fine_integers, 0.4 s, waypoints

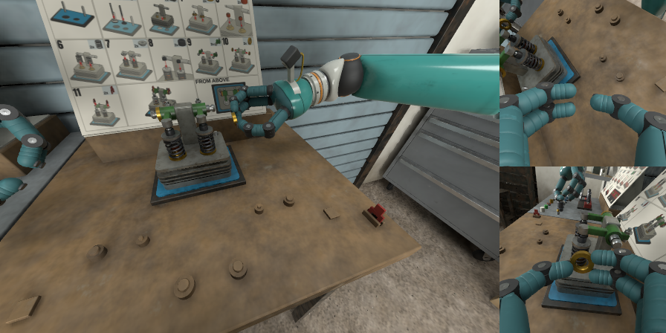R 477 -83 118, -1 97 -26, 98 6 20, 17, tips 0 -19 129, 12 17 131, -12 14 130. L 406 180 115, -5 -71 -70, -72 51 -47, 14, tips 0 17 130, 12 -15 131, -12 -15 131. Base. Head -17 40. Camera 189 -25 251, 73 -23 -64, -29 -96 0
47716,-8339,11841,-12606,-15770,-12014,1693,0,-1883,12946,1152,1656,13075,-1151,1384,13011,40568,18040,11486,9926,-24204,9887,1446,0,1663,12960,1152,-1485,13062,-1152,-1502,13054,0,0,0,-2980,6964

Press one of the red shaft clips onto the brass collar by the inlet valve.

51687,-7762,13164,-11912,-12267,-12232,198,0,-1364,12653,1152,1084,12816,-1151,991,12808,33971,22803,9981,5362,-29541,5377,1490,0,1687,12971,1151,-1528,13094,-1152,-1572,13066,6,5,2,-2960,6964
